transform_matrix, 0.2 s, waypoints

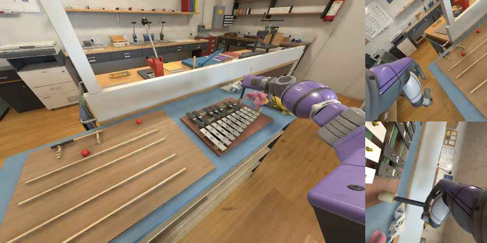R 627 -662 138, 72 -58 -38, 66 74 13, 0, tips 18 37 106, 19 52 108, 6 45 62, -11 43 55. L 400 437 263, 0 0 -100, -100 1 0, 16, tips 17 -25 107, 18 -69 108, 6 -44 74, -10 -41 66. Base. Head -26 40. Camera 173 -37 428, 69 -34 -64, -44 -90 0
right matrix: -0.206 0.660 0.723 0.627 0.346 0.740 -0.577 -0.662 -0.916 0.131 -0.380 0.138; gripper: 0.000; thumb: 0.018 0.037 0.106; index: 0.019 0.052 0.108; middle: 0.006 0.045 0.062; ring: -0.011 0.043 0.055
left matrix: -0.009 -1.000 -0.002 0.400 -1.000 0.009 0.003 0.437 -0.003 0.002 -1.000 0.263; gripper: 0.016; thumb: 0.017 -0.025 0.107; index: 0.018 -0.069 0.108; middle: 0.006 -0.044 0.074; ring: -0.010 -0.041 0.066
base: 0.000 0.000 0.000
head: -0.453 0.698

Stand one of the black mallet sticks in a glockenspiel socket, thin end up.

right matrix: -0.210 0.660 0.721 0.628 0.343 0.741 -0.578 -0.662 -0.915 0.126 -0.382 0.137; thumb: 0.019 0.043 0.102; index: 0.021 0.046 0.104; ring: -0.010 0.043 0.056
left matrix: -0.014 -1.000 0.001 0.401 -1.000 0.014 0.004 0.436 -0.004 -0.001 -1.000 0.264; thumb: 0.017 -0.027 0.107
